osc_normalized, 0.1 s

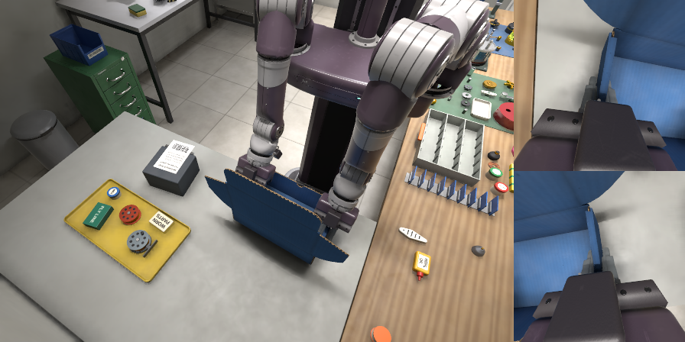R 427 -130 32, 50 -3 -86, -7 -100 0, 14. L 444 104 23, 47 -4 -88, -8 -100 0, 13. Base. Camera 773 83 710, -53 -28 -80, -46 89 0

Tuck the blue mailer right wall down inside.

[-0.002, 0.000, -0.021, 0.000, 0.000, 0.000, 0.77, -0.003, -0.002, 0.002, 0.000, 0.000, 0.000, 0.81, 0.000, 0.000, 0.000]
